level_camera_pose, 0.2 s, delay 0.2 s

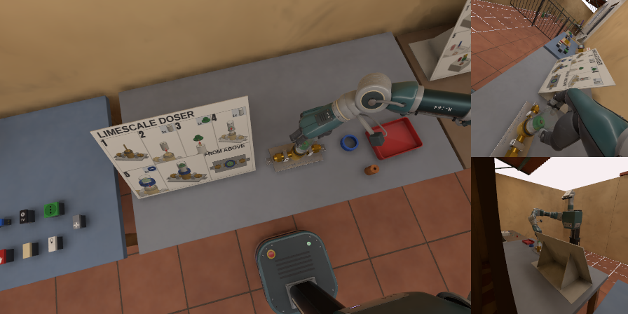R 207 676 243, 0 100 0, -97 0 -25, 35, tips 16 22 124, 24 73 125, 6 72 125, -10 43 56, -22 42 51. Base. Camera 832, -1 96 27, 100 1 0
R552669311500600500403500475035t500500500i500500500m500500500r500500500l500500500 B500500500

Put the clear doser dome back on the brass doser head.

R552673311500600500403500475021t501522494i499488498m500490497l501499501
